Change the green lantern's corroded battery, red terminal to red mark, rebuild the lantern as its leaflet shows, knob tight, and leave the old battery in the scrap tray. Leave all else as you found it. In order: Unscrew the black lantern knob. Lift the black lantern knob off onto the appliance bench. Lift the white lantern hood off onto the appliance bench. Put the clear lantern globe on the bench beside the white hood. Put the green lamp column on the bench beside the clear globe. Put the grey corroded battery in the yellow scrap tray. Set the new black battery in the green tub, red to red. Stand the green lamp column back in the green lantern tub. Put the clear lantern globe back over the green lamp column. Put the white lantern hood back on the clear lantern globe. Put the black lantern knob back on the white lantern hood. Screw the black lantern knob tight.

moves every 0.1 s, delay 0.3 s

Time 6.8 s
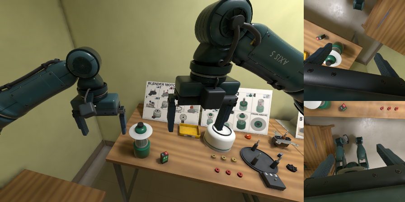C530 R533550308500600505600500503110e595532303 L466568324499600501400499498110e400547298 E498530

B533497500
B524498500
B516499499
hold
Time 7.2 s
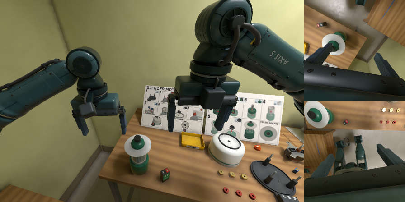C530 R530547303500600505600500505110e592528302 L462565318499600501400499496110e398544294 E498530

hold
hold
hold
R500500501
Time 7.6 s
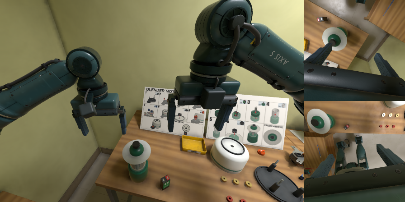C530 R530547303500600504600500504110e592528301 L462565319499600501400499497110e397544295 E498530

hold
hold
E500501
E501514
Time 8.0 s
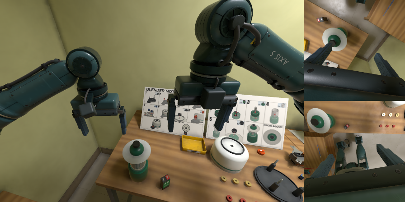C530 R530547303500600505600500504110e592528301 L462565319499600501400499497110e397544295 E498530

E504541
E506570
E508587
E507583
E505557
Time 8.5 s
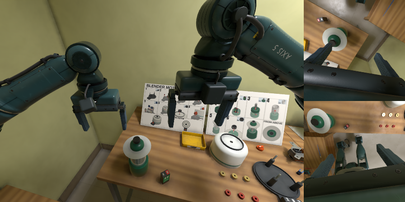C532 R529551306500600505600500503110e592533304 L462569323499600501400499498110e397548300 E498533

hold
hold
hold
hold
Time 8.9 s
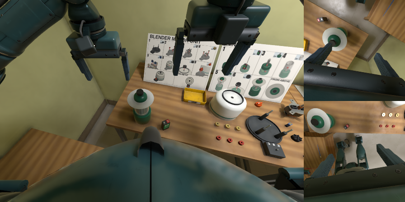C551 R531538307500600505600500501110e593520305 L464556325499600501400499500110e398535303 E500553

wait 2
R498502501500505500500e502495498 L498504500499497498500
R496504502500510500496e503487495 L496508500497494496500e489501493
R494505504500514500500e503481493 L494512499495492495500e484498489
R492505504500517500500e502478492 L494513499494491493500e482498487
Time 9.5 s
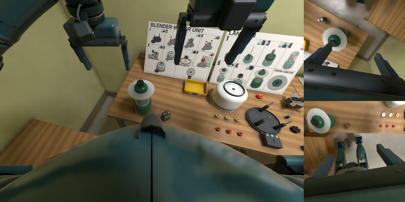C555 R535541305500600505600500500110e597522302 L468559324499600501400499500110e402538302 E500555

R492505504500519500500e501476491 L493514499494490493500e481499485
R493505505500519500496e499483494 L492513500494489493500e481500485
R493505505500519501500e498491498 L492513500494489493500e483504486
R493505505500519501500 L493513499494489492500
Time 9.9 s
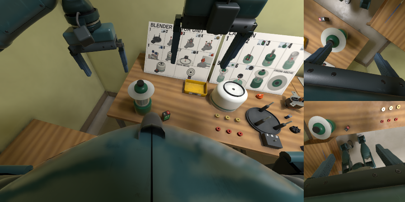C555 R532543306501600505598500480106e598515299 L465564324507600495401506489110e396538298 E500555

R493505505500519500500 L493512500494489492500
R492505504500519500496 L492512501494489493500
R492505504500519500500 L492513502494489493500
R493504505500519500500 L493513501494490493500
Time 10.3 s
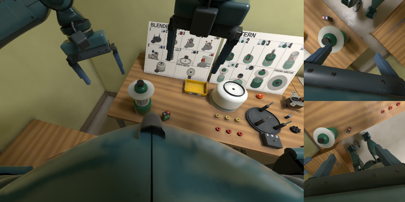C555 R528545307502600504588500453102e597510298 L462569324519597488405515472110e389540292 E500555

R493505506501519500500 L493512501494490493500
R493505506501519500495 L493512501494489493500
R493505505500519500500 L495513500494489493500
R492506504500518500500 L496514501495489493500
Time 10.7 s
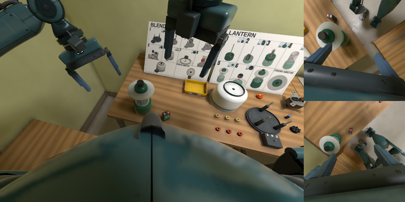C555 R524547308503600503574500432098e594509299 L458574324530594484412521457110e383544286 E500555

R492506504500518500500 L498514501495489493500
R492506505500519500496e493495501 L499514501494490493500
R492506505500519500500 L501515501494490493500
R493506504500519500500 L502517501494489493500
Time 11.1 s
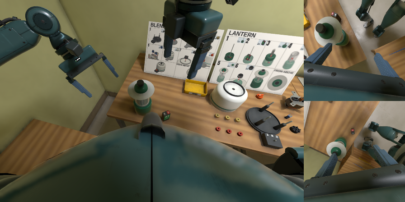C555 R519550310504600503548500413093e591508301 L455581325544588482424526440110e379547279 E500555

R493505504500519500500 L503516502494489493500
R493505504500519500496 L504514502494489492500
R493505504500518500500 L503514501494489492500
R492506505501518500500 L503514501494490493500
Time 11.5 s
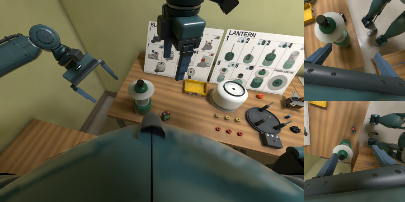C555 R514552312505600501522500402089e588506301 L455588325556581482438527427110e377551275 E500555

R491506506501519500500 L504515502494490493500
R492506506500519501495 L504515503494489493500
R491506505500519501500 L503515502494489493500
R491506505500519500500 L502515502495489493500
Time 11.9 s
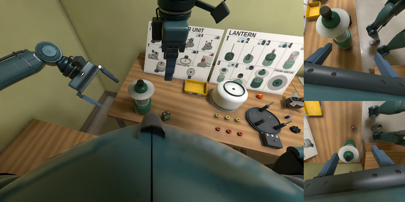C555 R509555314505600500493500400085e584505302 L456594326568572485454526415110e376554271 E500555

R490505505500519500500e489495502 L501515502495489493500
R491505505500518500496e490495501 L501514502494489493500
R492506505500518500500 L502513502494490493500
R492507505500519500500 L503513502494490493500
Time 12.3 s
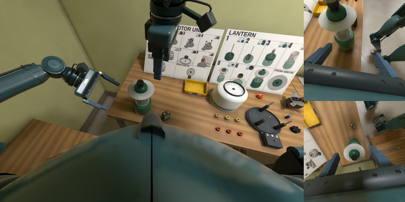C555 R505557317504600499468500405080e581505304 L457600326576564490468522408110e375557268 E500555

R492506506500519500500 L503514503494489492500
R491506505500519500496 L502515503494489492500e500506495
R490507506500519500500 L502515503495489493500
R490507506501519500500 L502514502495489494500
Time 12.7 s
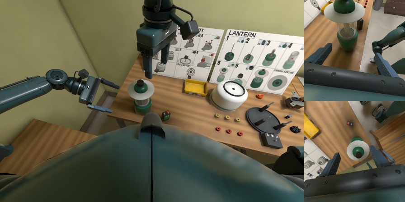C555 R500559320504600497443500418076e576504304 L458607327583555497486517402110e375560264 E500555

R490507506501519500500 L503514501494490494500
R490507506500518500495 L505513501495491494500
R491507507500518500500 L507513502497493495500
R491506506500519500500 L509512502498496496500
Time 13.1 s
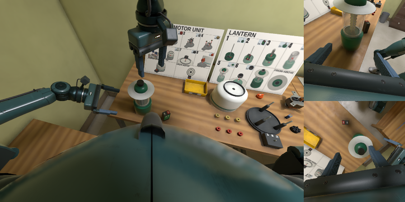C555 R495563324503600496420500440072e572504305 L459614328589545509506507400110e375563262 E500555

R491507505500519500500 L511511503498498498500
R491508504500519501496 L513511503
R491507505500519501500 L514511503
R491506505500519500500 L514511502
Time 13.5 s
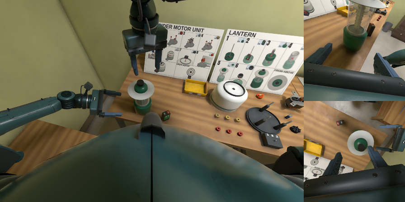C555 R491565328502600496406501465067e567504306 L461620329591539515516501401110e376568261 E500555

R491506506500519500500 L515511503
R491506506500518500497e488498500 L515511503
R494505504500514500500 L511508502
R495503502501509500500 L507505501
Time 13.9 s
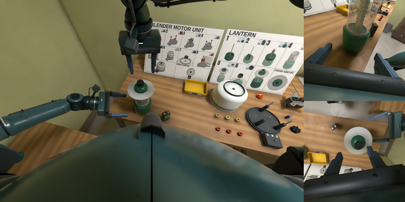C555 R487569332500600495400500494063e562505307 L467624330591538516517500401110e380572264 E500555

L503503500
R500500501500501500500 L501501500
hold
R500500500
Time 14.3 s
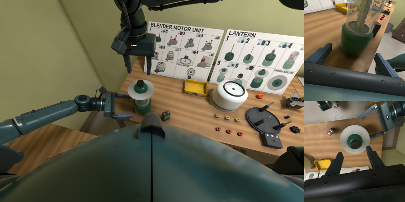C555 R484571335499600495401500515060e558504307 L472628331591538516517500401110e383576266 E500555

R500500499500501500500 L500500500
R500501500500505500500 L503501500
R500503501500509500497 L506502501
R500505501500514500500 L508502502
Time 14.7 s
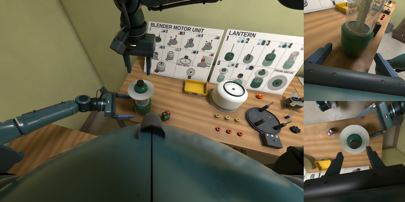C555 R484571335499600495401500516060e558504307 L472629331591539516517500401110e383576266 E500555

R500505501500517500500 L509502503
R500505500500518500500 L511503503
R500505500500519500500 L510503502
R500505500500519500500 L509503501
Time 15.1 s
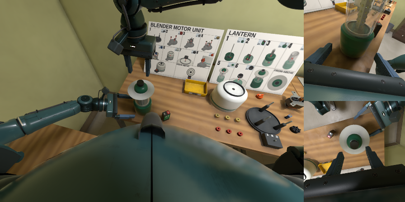C555 R485572336499600495404500529057e558504307 L475629331591539516517500401110e385577267 E500555

R500505500500519500497 L509504501
R500505500500519500500 L510504502
R500504500500518500500 L510503502
R500505500500518500500 L511503502
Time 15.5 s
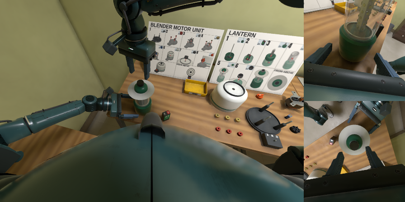C555 R485574337498600496414500551057e557504307 L478630332591539516517500401110e387579269 E500555

R500506500500519500500 L510503502
R500506500500519500500 L510503501
R501506500500518500496 L510503501
R501506501500518500500 L510503502
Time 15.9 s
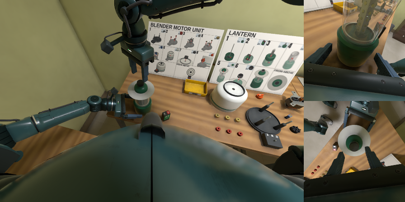C555 R487576337496600497432500573054e556503306 L483632333591538516517500401110e390581271 E500555

R500505501500518500500 L510503502
R500504500500514500500 L507502502e504500505
R500502500500509500500 L505501501e502499504
R500501500500504500500 Le501500502
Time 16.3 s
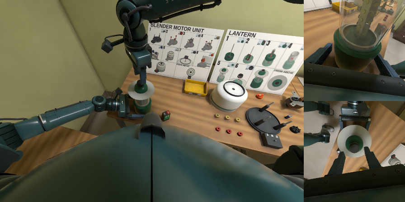C555 R488579338496600498458500591050e555502306 L488633333591538515517500401110e393583273 E500555

hold
R500500500500500500500
L500500500
L500500500500500500460
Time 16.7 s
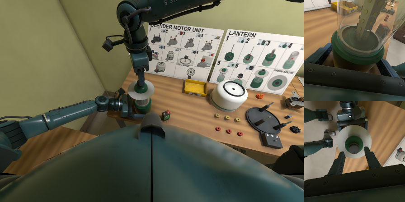C555 R489580338495600498473500596050e554502306 L490634334591539516517500401110e394583275 E500555

L500500500500500500460
L500500500500500500460
L500500500500500500460
L500500500500500500460
L500500500500500500490
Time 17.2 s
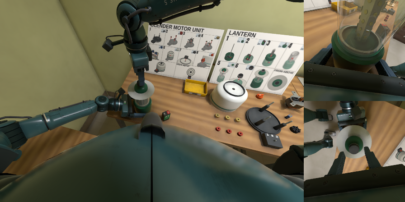C555 R489580338495600498473500596050e554502306 L490634334591539516517500401100e394583275 E500555

L500500500500500500490
L500500500500500500490
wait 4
R500502500500502500500
R500505500500504500497
R500509499500506500500
R500510499500507500500
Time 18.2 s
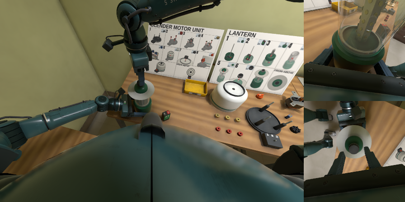C555 R489580338495600498473500596050e554502306 L490634334591539516517500401090e394583275 E500555

R499510499500508500500
R499509500500508500500
R500507500500506500500
R500504500500503500497
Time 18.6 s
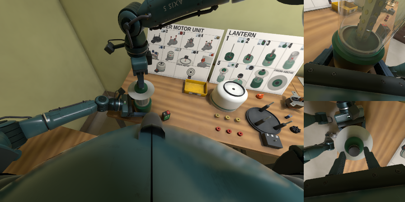C555 R490584338495600499482500598047e553502306 L490634334591539516517500401090e394583275 E500555

R500502499500501500497
hold
hold
hold
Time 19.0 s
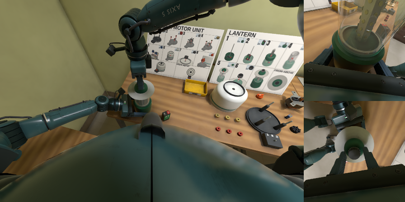C555 R490587337495600499489500599044e552503306 L490634334591539516517500401090e394583275 E500555

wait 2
R500500500500500500460
R500500500500500500460
R500500500500500500460
R500500500500500500467
hold
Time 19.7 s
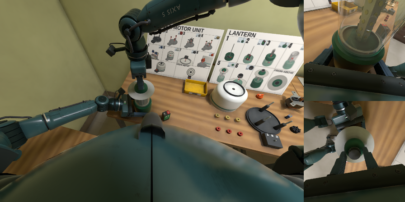C555 R490587337495600499489500599038e552503306 L490634334591539516517500401090e394583275 E500555

hold
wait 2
R500500500500494500500
R499500499500486500500
R499500500500478500500
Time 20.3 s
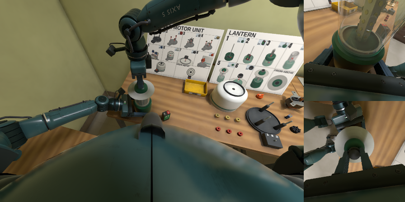C555 R490587337495600499489500599028e552503306 L490634334591539516517500401090e394583275 E500555

R500501500500472500500
R500501500500466500500
R500501500500461500500
R500501500500459500500
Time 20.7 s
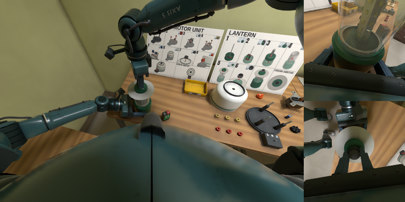C555 R489587337496600499471500596028e553504307 L490634334591538516517500402090e394583274 E500555

R500501500500458500500
R500501499500458500500
R500501499500458500500e503505502
R500501499500458500500
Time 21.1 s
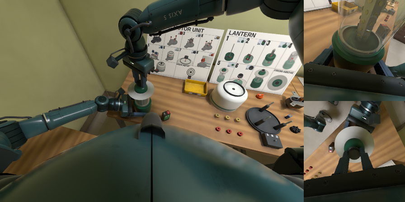C555 R486587337498600496420500560028e555508309 L490634334591539516517500402090e394583275 E500555

R499501499499458500500
R500502499499459500500
R500502499500459500500
R500502499500458500500
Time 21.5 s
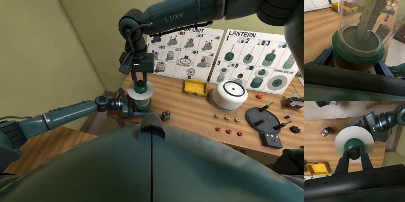C555 R484587334500600496400500501028e556511310 L490634334591538516517500401090e394583275 E500555

R500502499499458500500
R500502499499458500500
R500502499500458500500
R500502499500458500500
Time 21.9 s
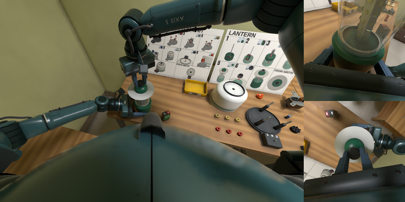C555 R484587331503600497418501443028e558515311 L490634334591538516517500401090e394583275 E500555

R500502500499458500500
R500502500499458500500
R500502499500459500500e501504501
R500502499500459500500
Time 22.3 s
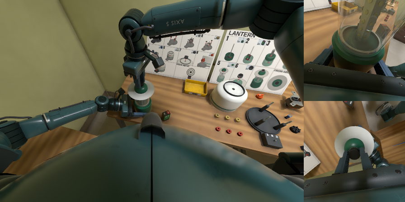C555 R485587329504600499460501408028e559518312 L490634334591538516517500401090e394583275 E500555

R500502500500458500500
R500502500500458500500
R500502500500458500500
R499502500500458500500
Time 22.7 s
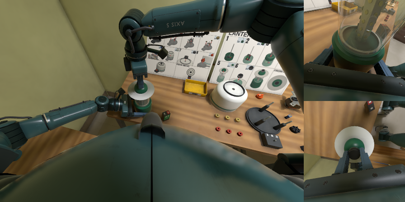C555 R488587328505600502520501402028e560520312 L490634334591538516517500401090e394583275 E500555

R499502500500458500500
R499502500500458500500
R500502500500458500500
R500502500500459500500e500501500
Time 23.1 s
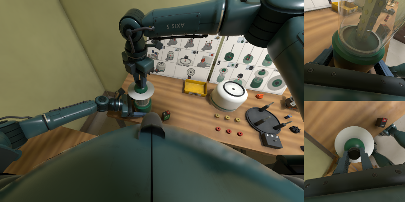C555 R491587328503600504579500439028e560523313 L490634334591538516517500401090e394583275 E500555

R500501499500458500500
R499501499500458500500
R499501500500458500500
R499502500500458500500
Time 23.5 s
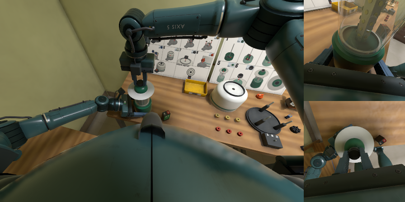C555 R493586330500600505599500489028e560524313 L490634334591539516517500401090e394583275 E500555

R499502500500460500500
R499502500500467500500
R499502500500476500500
R499502500500487500500
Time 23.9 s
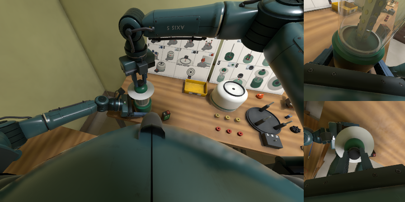C555 R493586334497600504583500556028e561526313 L490634334591538516517500401090e394583275 E500555

hold
hold
R500501500
R500500500
